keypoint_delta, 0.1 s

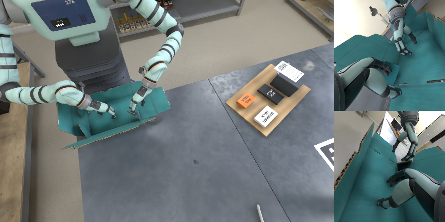R -291 708 367, 0 100 0, 99 0 -17, 47, tips 13 10 105, 18 70 105, 3 69 105. L -141 675 381, -14 96 -22, 54 26 80, 47, tips 13 -9 104, 18 -69 105, 3 -68 105. Base. Camera 1483, -1 88 47, 100 2 0

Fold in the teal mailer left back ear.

R499510499496500502505500500t500501500i499499500m500504502 L493503494502500504495498498t500499500i499500500m500499501 B500500500
